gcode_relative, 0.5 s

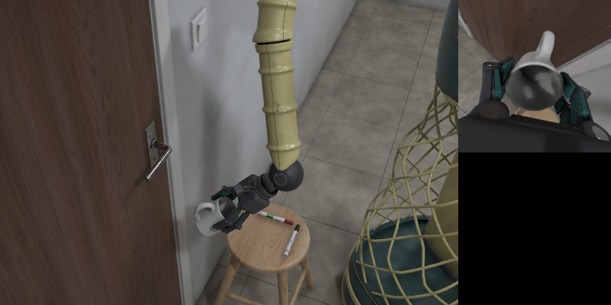R 795 -57 834, 62 -32 -72, -30 -94 16, 76. Camera 1135 839 1964, -27 -67 -69, -93 37 0

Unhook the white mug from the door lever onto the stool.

G91 G1 X-64.0 Y-55.9 Z-68.7 A4.7 B15.7 C13.0 S59.8
